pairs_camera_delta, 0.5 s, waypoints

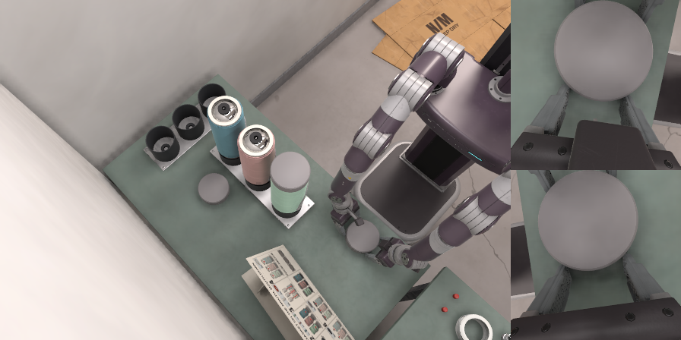R 349 201 1568, 32 59 74, -71 67 -22, 72. L 441 287 1532, -26 5 97, 70 -68 22, 72. Base. Camera 1574, -4 -35 -94

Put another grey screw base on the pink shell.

R: position x=-4 y=-65 z=-184 rotation rx=-0.6 ry=+0.6 rz=-0.7 grip=-1 | L: position x=-11 y=-71 z=-182 rotation rx=+0.6 ry=-0.5 rz=+0.3 grip=-1 | base forward=+0 left=+0 turn_left=+0.0
